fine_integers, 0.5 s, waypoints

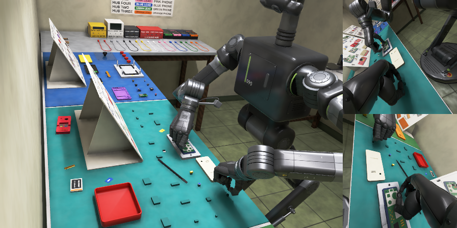R 364 13 24, 0 0 -100, 66 75 0, 6, tips 17 31 107, 18 61 108, 6 43 69, -10 41 61, -21 40 55. L 320 263 23, 0 0 -100, 1 100 0, 0, tips 17 -35 107, 19 -54 108, 6 -44 68, -10 -41 61, -21 -40 55. Base. Camera 815 792 634, -39 -79 -47, -92 38 12
36402,1250,2385,11124,29359,-46,594,1738,3128,10666,1819,6097,10836,638,4347,6868,-998,4112,6075,-2100,3973,5530,32016,26338,2256,-186,-31411,39,0,1717,-3532,10658,1867,-5440,10843,638,-4364,6837,-977,-4104,6121,-2150,-4012,5537,0,0,0

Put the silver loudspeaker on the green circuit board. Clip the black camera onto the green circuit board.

35657,1549,2265,9524,29912,-106,0,1730,3346,10473,1811,5654,10647,633,4349,6920,-1011,4070,6103,-2042,3912,5608,32007,26349,2260,-185,-31413,42,0,1731,-3784,10557,1874,-5196,10715,626,-4359,6879,-979,-4112,6169,-2135,-3996,5560,-1,3,0
